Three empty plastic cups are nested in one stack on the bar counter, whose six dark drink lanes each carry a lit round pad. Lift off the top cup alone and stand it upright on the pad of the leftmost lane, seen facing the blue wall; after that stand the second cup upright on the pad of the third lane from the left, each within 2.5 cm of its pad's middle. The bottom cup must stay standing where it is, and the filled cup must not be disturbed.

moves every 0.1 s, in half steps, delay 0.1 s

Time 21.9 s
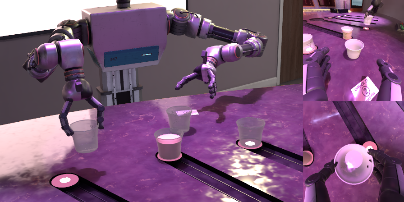C520 R438637574511592463403501474081t500450644i523543647m500548647r477544647e395606667 L535642677454534418413500549121t500570645i523432646m500432647r477432647e617626787

R449546445498524502500
R459556456498514502500
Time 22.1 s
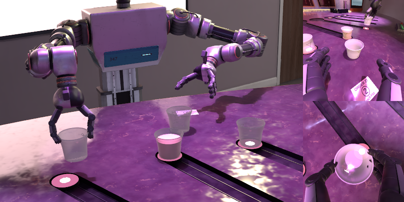C520 R431642567507592462401501486081t500450644i523543647m500548647r477544647e399603666 L535642677454534418413500549121t500570645i523432646m500432647r477432647e617626787

R475554474
R489544488498502502500
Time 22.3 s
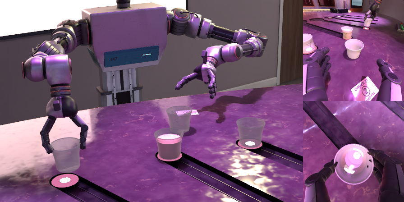C520 R427648564505592462401501490081t500450644i523543647m500548647r477544647e402602666 L535642677454534418413500549121t500570645i523432646m500432647r477432647e617626787

R497532494
R500522498
